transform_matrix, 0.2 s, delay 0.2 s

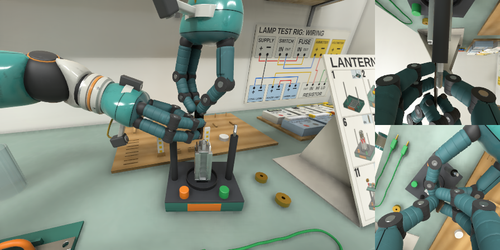R 417 -108 1011, 1 9 -100, 88 47 5, 0, tips 0 -7 144, 12 6 145, -12 9 146. L 425 -102 971, -24 -91 -34, 97 -25 0, 0, tips 0 6 145, 12 -10 146, -12 -9 146. Base. Head -16 24. Camera 197 -25 1078, 88 -25 -41, -27 -96 0
right matrix: -0.473 0.881 0.007 0.417 0.877 0.471 0.095 -0.108 0.080 0.051 -0.995 1.011; gripper: 0.000; thumb: 0.000 -0.007 0.144; index: 0.012 0.006 0.145; middle: -0.012 0.009 0.146
left matrix: 0.087 0.967 -0.239 0.425 0.329 -0.254 -0.909 -0.102 -0.940 0.001 -0.341 0.971; gripper: 0.000; thumb: 0.000 0.006 0.145; index: 0.012 -0.010 0.146; middle: -0.012 -0.009 0.146
base: 0.000 0.000 0.000
head: -0.278 0.419

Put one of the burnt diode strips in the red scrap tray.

right gripper: 0.017; thumb: 0.000 -0.018 0.145; index: 0.012 0.017 0.146; middle: -0.012 0.017 0.146
left matrix: 0.089 0.967 -0.239 0.425 0.331 -0.255 -0.909 -0.102 -0.939 0.002 -0.343 0.971; thumb: 0.000 -0.004 0.140; index: 0.012 -0.003 0.143; middle: -0.012 -0.001 0.142
head: -0.277 0.418
